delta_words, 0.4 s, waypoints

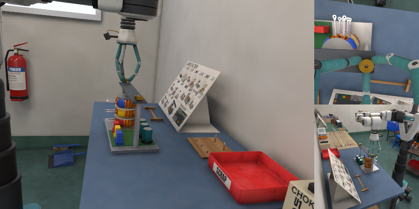R -120 179 995, 0 100 0, 19 0 98, 21, tips 0 -17 199, 15 8 199, -15 8 199. Base. Camera 373, 2 27 96, 100 -9 0

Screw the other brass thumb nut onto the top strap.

R right 1 down 1 cw 39 close 15t500515495i481492493m522489491
